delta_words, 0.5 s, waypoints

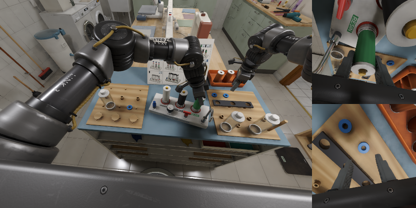R 472 484 492, 0 100 0, 50 0 87, 46. L 235 459 369, 42 91 -4, 8 0 100, 40. Camera 1465, 0 80 60, 100 0 0

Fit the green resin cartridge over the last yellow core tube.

R up 1 tipaway 0 L right 0 tipaway 0 open 15
